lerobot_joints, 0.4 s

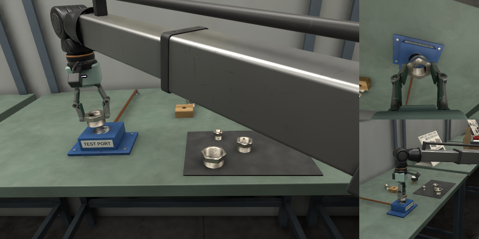R joints 41 98 218 218 0 -98 -146, 722 -581 101, 1 0 -100, 97 25 0, 52. Torso joints 565. Base. Camera 443 -16 354, 8 -89 -44, -100 -6 -6
{"j1.pos": 40.8, "j2.pos": 97.9, "j3.pos": 217.6, "j4.pos": 217.6, "j5.pos": 0.1, "j6.pos": -97.6, "j7.pos": -145.5, "grip.pos": 54, "t1.pos": 565.0, "forward.pos": 0.0, "left.pos": 0.0, "turn_left.pos": 0.0}

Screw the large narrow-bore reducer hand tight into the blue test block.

{"j1.pos": 41.3, "j2.pos": 97.9, "j3.pos": 217.0, "j4.pos": 217.0, "j5.pos": -0.3, "j6.pos": -97.5, "j7.pos": -149.7, "grip.pos": 44, "t1.pos": 565.1, "forward.pos": -0.2, "left.pos": 0.0, "turn_left.pos": 0.0}
